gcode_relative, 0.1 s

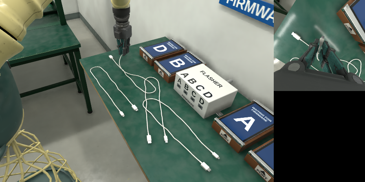R 748 133 897, 2 1 -100, 28 -96 0, 12. Base. Camera 158 -675 1503, 48 57 -67, 76 -65 0

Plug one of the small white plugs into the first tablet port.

G91 G1 X0.2 Y-11.6 Z-1.5 A0.2 B0.1 C-7.4 S0.0
